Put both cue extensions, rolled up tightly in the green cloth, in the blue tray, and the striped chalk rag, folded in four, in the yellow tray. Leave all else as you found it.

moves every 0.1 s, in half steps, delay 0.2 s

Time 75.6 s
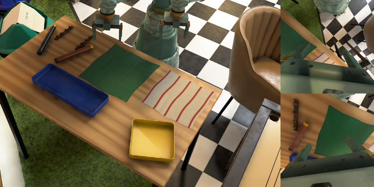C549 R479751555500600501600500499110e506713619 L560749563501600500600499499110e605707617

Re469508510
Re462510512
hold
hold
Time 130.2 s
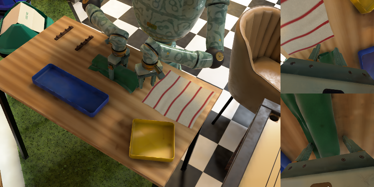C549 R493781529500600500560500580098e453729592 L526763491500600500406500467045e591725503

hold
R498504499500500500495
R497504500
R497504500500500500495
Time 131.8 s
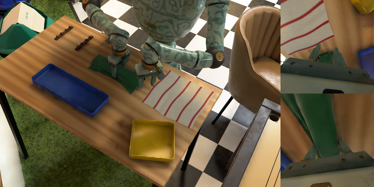C549 R493781529500600500560500580060e453729592 L526763491500600500406500467045e591725503

hold
R498506499500500500495
R498506499
R497504500501500498504
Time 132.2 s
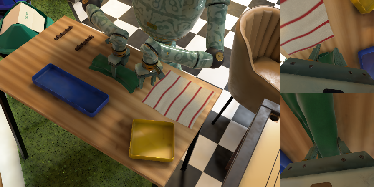C549 R493781529500600500560500580059e453729592 L526763491500600500406500467045e591725503

hold
hold
R493468500 L536498491500488500500
R484430501 L577496481500476500500
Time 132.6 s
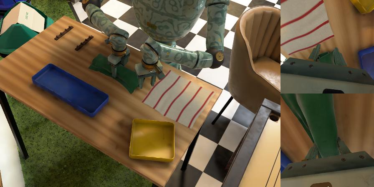C549 R493781529500600500560499580058e453729592 L526763491500600500406500467045e591725503

R470412501500498500500 L601494476500470500500e629482508
R453416504 L603496475501470498500e629478515
R430434502500496500500 L602498474501468498500e629470522
R413456498500494500500 L600500473501468498500e626464530
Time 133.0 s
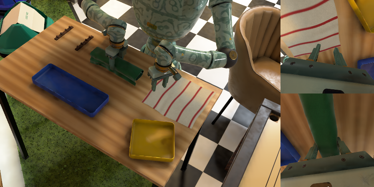C549 R488765529500600500559500581058e445721591 L545762486500600500414500449045e609722503

R408482489 L599502474501470498500e619460535
R406502480500496500500 L596504475501470498500
R413520470500496500500 L589506477501472498500
R423528463500496500500 L581508479503474500500
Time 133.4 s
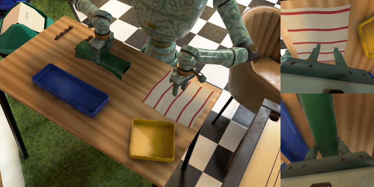C549 R470759528501600500556499583058e438717595 L567762481500600500428500431045e629715508

R438532456499496502500 L572508482503476500500
R452532454 L562508482501480498500
R472522470 L532506489500488500500
L506504495
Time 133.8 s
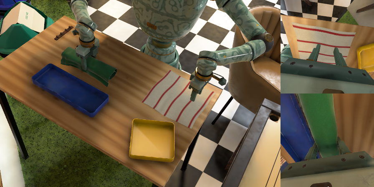C549 R457765520501600501554499584058e441718592 L584763477499600500440500420045e642705513

hold
hold
hold
R498504496
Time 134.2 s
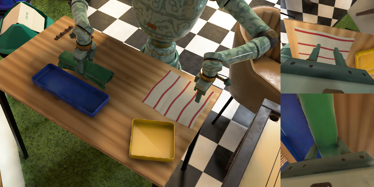C549 R455766519500600500554500584058e442718591 L586763477499600500442499419045e644704513

L494504501
L496504499e518486513
L496502499
hold
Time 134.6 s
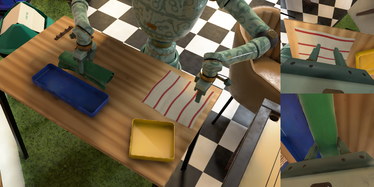C549 R455766518500600500554500584058e442718591 L586763477499600500442499419045e644704514

hold
hold
hold
R496502499
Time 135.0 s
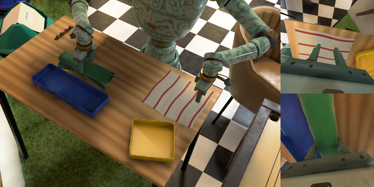C549 R456766518500600500554500584058e442718591 L586763477499600500442500419045e644704514

R494502501 L488502499501500498500 B500501501
R492502504500502500500 L486502500 B501501503
R490504507 L483504500 B501502504
R485504511501502498500e502504501 L479504502501502498500 B501503506
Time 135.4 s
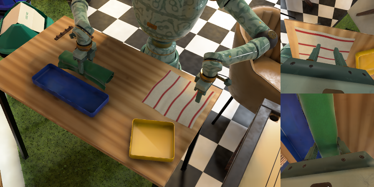C549 R456766518500600500554500584058e442718591 L586763477500600500442500419045e644705514

R482502515501504498500 L476502503500504500500 B501503507
R480502515 L472502502 B501504509
R476504520500504500500 L469502502500504500500 B501505510
R475504522500504500500 L466502503501504498500 B501505512
